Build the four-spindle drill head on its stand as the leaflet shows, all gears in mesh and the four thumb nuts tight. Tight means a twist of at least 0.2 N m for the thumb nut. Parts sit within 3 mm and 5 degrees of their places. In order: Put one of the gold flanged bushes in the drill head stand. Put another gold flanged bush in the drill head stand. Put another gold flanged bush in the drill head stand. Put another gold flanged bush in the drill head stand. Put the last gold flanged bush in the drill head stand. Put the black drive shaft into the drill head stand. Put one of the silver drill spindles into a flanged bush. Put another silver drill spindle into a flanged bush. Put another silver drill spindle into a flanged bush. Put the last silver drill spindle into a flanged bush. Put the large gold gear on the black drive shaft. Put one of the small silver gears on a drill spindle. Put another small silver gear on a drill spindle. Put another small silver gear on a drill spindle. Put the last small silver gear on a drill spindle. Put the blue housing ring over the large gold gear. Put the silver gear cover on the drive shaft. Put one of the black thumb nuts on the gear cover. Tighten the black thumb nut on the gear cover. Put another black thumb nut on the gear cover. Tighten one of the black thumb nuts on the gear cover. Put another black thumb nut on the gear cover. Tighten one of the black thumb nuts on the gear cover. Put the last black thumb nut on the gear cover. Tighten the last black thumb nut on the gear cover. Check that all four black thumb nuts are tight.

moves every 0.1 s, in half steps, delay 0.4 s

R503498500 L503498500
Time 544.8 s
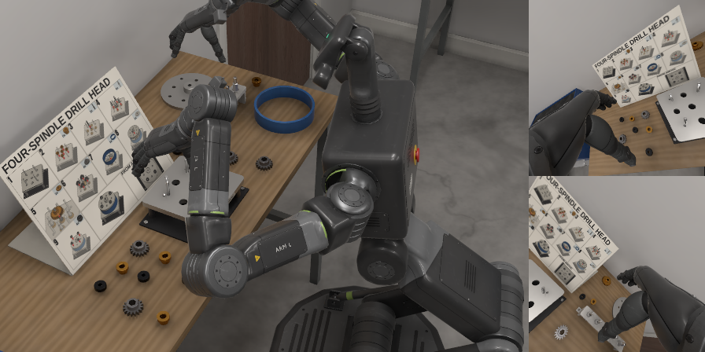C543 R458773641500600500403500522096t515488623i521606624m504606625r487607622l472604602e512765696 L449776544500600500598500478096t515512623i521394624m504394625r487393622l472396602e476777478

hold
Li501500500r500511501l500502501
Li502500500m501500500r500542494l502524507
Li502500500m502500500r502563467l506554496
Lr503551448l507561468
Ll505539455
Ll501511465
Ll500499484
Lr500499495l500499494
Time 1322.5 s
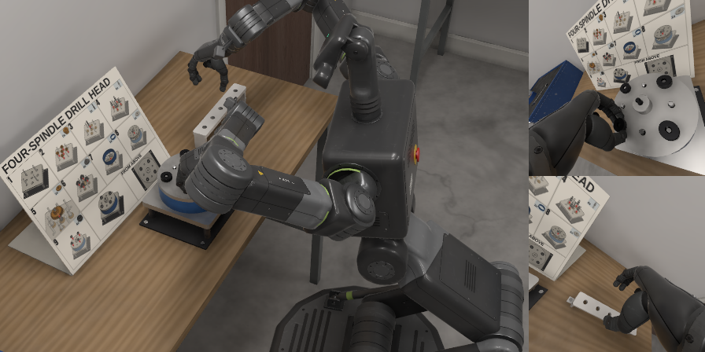C543 R462804655500600499411500546059t515510624i524584625m506584625r490540566l479539560e530767708 L459818574500600500599500513019t515473624i524439626m506439626r490460565l479461558e478743502

L503498500500508500500t503465485i496519492m498518491r500500497l500500498e505498496
L503498500500516500500t503466486i496518493m499517492
L502498499500518500500t502473490i497515494m500514494r500499498l500499498
L502498499500518500500t502469488i497517494m499515493r500499498
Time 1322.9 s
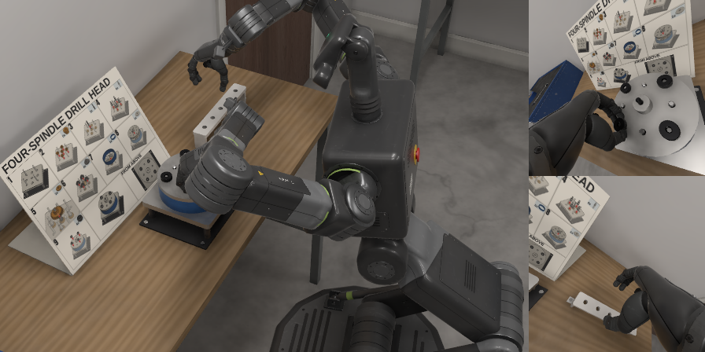C543 R462804655500600499411500546059t515510624i524584625m506584625r490540566l479539560e530767708 L459818574500600500599500513018t516472624i525439625m507439625r490460561l480461555e478743502

L503498500500514500500t501465485i497519492m499517491
Lt501462483i496521491m499518491r499499499l500499499
Li496521491
Lr500498499
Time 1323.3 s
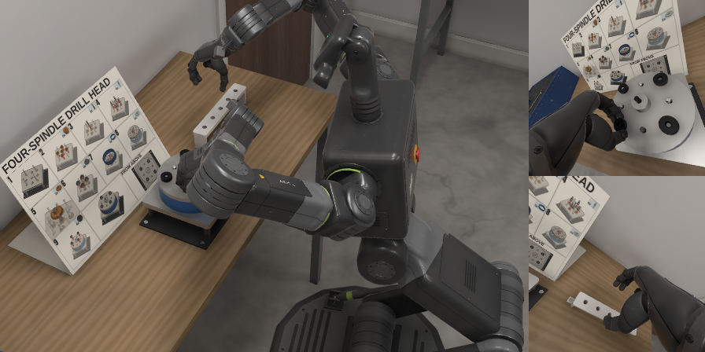C543 R462804655500600499411500546059t515510624i524584625m506584625r490540566l479539560e530767708 L459818574500600500600500503018t517472624i523439626m506440625r490460558l479460552e479744500

Lt499465485i498520492m501516492l500499499
Lt499469488i497518493m502513493
Lt499466486i496519492m502516492r499499499
Lt500462483i496521491m501517491
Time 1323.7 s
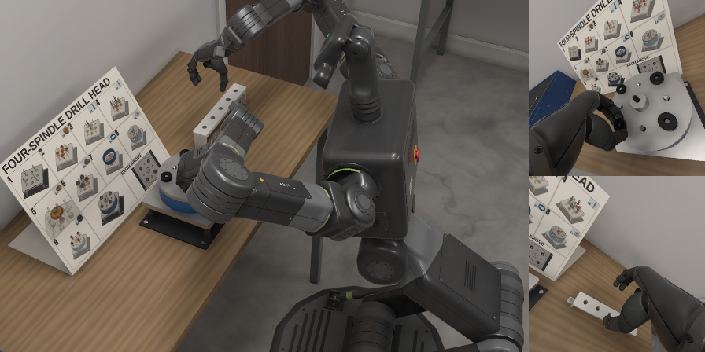C543 R462804655500600499411500546059t515510624i524584625m506584625r490540566l479539560e530767708 L459818574500600500600500499017t517472624i523439626m504441625r490459557l479459551e479745498

Lt499462483
hold
L503498503500508500500
L503498503500516500500
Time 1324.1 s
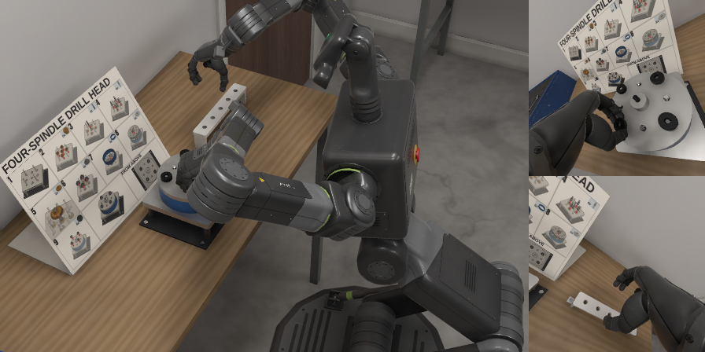C543 R462804655500600499411500546059t515510624i524584625m506584625r490540566l479539560e530767708 L459818574500600500600500499018t517472624i524439626m507440625r490457556l478458550e479745498

L503498500500520500500
L503500500500520500500
L503500500500514500500
Lt496462482
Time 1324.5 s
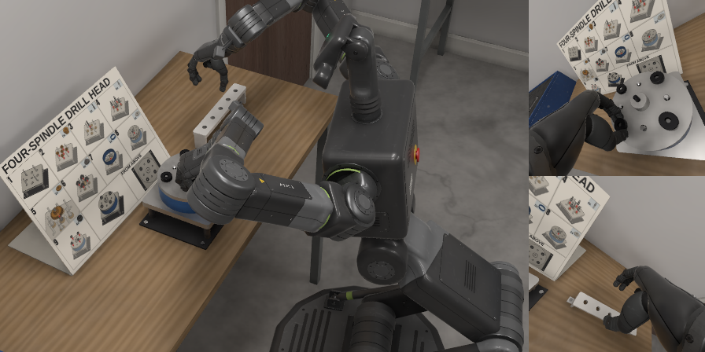C543 R462804655500600499411500546059t515510624i524584625m506584625r490540566l479539560e530767708 L459818574500600500600500496019t517472624i522439626m509439626r489457556l478458550e479745498

hold
hold
hold
hold
